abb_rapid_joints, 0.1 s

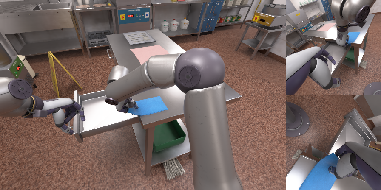R joints -27 34 109 -46 44 -23, 504 -145 911, 14 -68 -72, 26 73 -63, 0, tips 17 41 135, 23 63 137, 5 33 88, -11 30 80. L joints -21 10 113 2 34 -14, 420 109 1008, -19 -16 -97, -82 57 7, 24, tips 16 -20 137, 25 -83 138, 5 -36 98, -11 -31 88. Camera 48 -28 1449, 68 -24 -69, -34 -94 0
T_ROB_R: MoveAbsJ [-27.3,33.7,109.3,-46.0,44.0,-23.2], vmax, fine, tool0;
T_ROB_R: g_MoveTo 0.0;
T_ROB_R: Set_thumb [17.2,41.2,135.3];
T_ROB_R: Set_index [23.5,62.9,136.8];
T_ROB_R: Set_middle [5.5,33.3,87.5];
T_ROB_R: Set_ring [-11.0,29.5,80.1];
T_ROB_L: MoveAbsJ [-21.4,10.3,113.3,2.5,34.2,-14.0], vmax, fine, tool0;
T_ROB_L: g_MoveTo 23.5;
T_ROB_L: Set_thumb [15.9,-19.7,136.8];
T_ROB_L: Set_index [25.4,-83.0,137.8];
T_ROB_L: Set_middle [5.5,-36.5,98.5];
T_ROB_L: Set_ring [-10.9,-30.8,88.3];

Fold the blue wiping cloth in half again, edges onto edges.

T_ROB_R: MoveAbsJ [-24.6,31.4,109.8,-40.6,39.3,-28.8], vmax, fine, tool0;
T_ROB_R: g_MoveTo 2.0;
T_ROB_R: Set_thumb [16.2,33.6,136.9];
T_ROB_R: Set_index [23.4,68.3,138.4];
T_ROB_R: Set_middle [5.5,35.8,97.5];
T_ROB_R: Set_ring [-11.0,30.9,87.4];
T_ROB_L: MoveAbsJ [-21.5,10.3,113.3,2.4,34.2,-13.9], vmax, fine, tool0;
T_ROB_L: Set_thumb [16.1,-19.6,136.8];
T_ROB_L: Set_index [25.0,-82.5,137.8];
T_ROB_L: Set_middle [5.5,-36.5,98.6];
T_ROB_L: Set_ring [-10.9,-31.1,88.2];
